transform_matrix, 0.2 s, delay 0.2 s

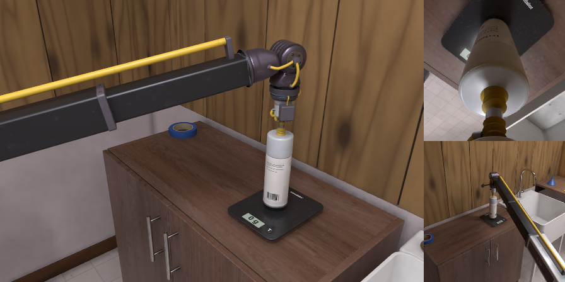R 236 -1010 1090, 0 0 -100, 0 -100 0, 0. Camera -549 -760 1461, 90 -9 -43, -11 -99 -1
matrix: 1.000 -0.001 -0.001 0.236 -0.001 -1.000 0.002 -1.010 -0.001 -0.002 -1.000 1.090; gripper: 0.000

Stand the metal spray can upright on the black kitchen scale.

matrix: 1.000 -0.001 0.000 0.235 -0.001 -1.000 0.000 -1.012 0.000 0.000 -1.000 1.078
